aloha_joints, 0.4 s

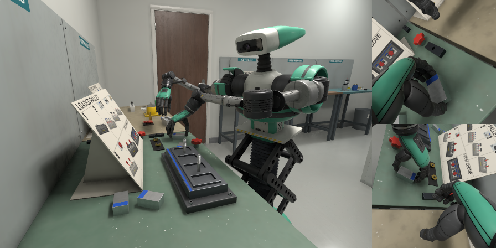R joints 139 113 -112 121 104 -78 -30, 372 -393 115, 0 0 -100, 74 67 0, 71, tips 15 4 125, 21 91 126, 4 90 125, -12 91 122, -27 89 109. L joints 93 -6 -92 93 50 -72 67, 395 -242 25, 0 0 -100, -79 61 0, 63, tips 15 -8 124, 21 -87 126, 4 -86 125, -12 -85 122, -27 -84 111. Torso joints 208. Base. Camera 927 533 335, -58 -77 -26, -80 60 0
[1.631, -0.103, -1.610, 1.621, 0.875, -1.261, 1.169, 0.66, 0.015, -0.008, 0.124, 0.021, -0.087, 0.126, 0.004, -0.086, 0.125, -0.012, -0.085, 0.122, -0.027, -0.084, 0.111, 2.430, 1.975, -1.952, 2.118, 1.817, -1.369, -0.527, 0.74, 0.015, 0.004, 0.125, 0.021, 0.091, 0.126, 0.004, 0.090, 0.125, -0.012, 0.091, 0.122, -0.027, 0.089, 0.109, 0.208, 0.000, 0.000, 0.000]

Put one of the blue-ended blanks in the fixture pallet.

[1.631, -0.103, -1.610, 1.621, 0.875, -1.261, 1.169, 0.43, 0.015, -0.025, 0.123, 0.021, -0.077, 0.125, 0.004, -0.080, 0.124, -0.012, -0.079, 0.122, -0.027, -0.080, 0.109, 2.430, 1.975, -1.952, 2.118, 1.817, -1.369, -0.528, 0.75, 0.015, 0.004, 0.125, 0.021, 0.091, 0.126, 0.004, 0.090, 0.125, -0.012, 0.091, 0.122, -0.028, 0.092, 0.108, 0.208, 0.000, 0.000, 0.000]
